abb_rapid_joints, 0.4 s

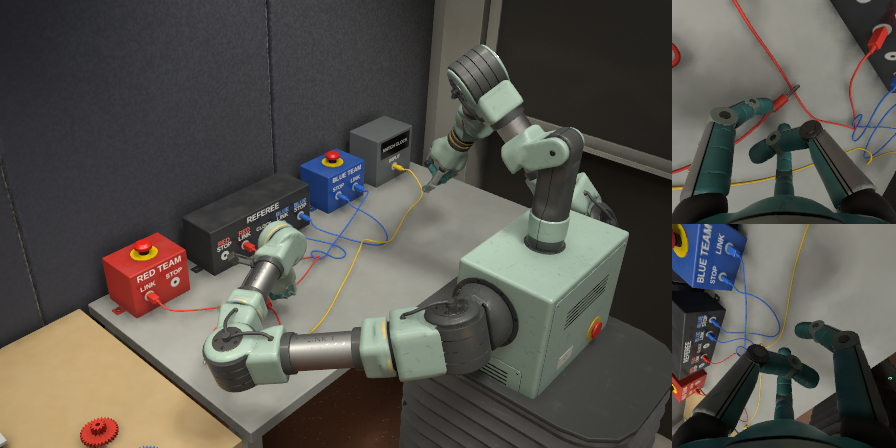R joints 143 -14 139 122 79 49 -111, 504 -335 170, 50 0 -87, -87 0 -50, 33, tips 0 28 102, 20 11 146, -19 12 147. L joints 73 41 -71 110 87 -92 -112, 579 143 49, 47 -23 -85, 77 -37 53, 33, tips 0 -28 103, 20 -11 147, -20 -11 147. Torso joints 276. Base. Camera -411 988 1027, 58 -62 -53, -73 -68 1
T_ROB_R: MoveAbsJ [142.8,-14.3,139.1,121.8,78.8,49.4,-111.4], vmax, fine, tool0;
T_ROB_R: g_MoveTo 33.1;
T_ROB_R: Set_thumb [0.0,28.1,102.1];
T_ROB_R: Set_index [20.1,11.2,146.3];
T_ROB_R: Set_middle [-19.4,11.7,146.7];
T_ROB_L: MoveAbsJ [72.9,40.9,-71.2,110.2,86.7,-91.8,-112.0], vmax, fine, tool0;
T_ROB_L: g_MoveTo 33.1;
T_ROB_L: Set_thumb [0.0,-28.0,102.8];
T_ROB_L: Set_index [20.1,-11.0,146.8];
T_ROB_L: Set_middle [-19.9,-11.1,147.0];
Set_torso [275.6];
Set_base [0.0,0.0,0.0];

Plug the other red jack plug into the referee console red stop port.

T_ROB_R: g_MoveTo 32.9;
T_ROB_R: Set_thumb [0.0,28.0,102.1];
T_ROB_R: Set_index [19.1,10.6,145.4];
T_ROB_R: Set_middle [-19.2,12.0,146.4];
T_ROB_L: MoveAbsJ [69.6,38.8,-71.4,106.4,82.0,-88.5,-114.7], vmax, fine, tool0;
T_ROB_L: Set_index [20.6,-10.5,146.8];
T_ROB_L: Set_middle [-20.5,-11.1,147.1];
Set_base [-0.2,-0.1,0.0];
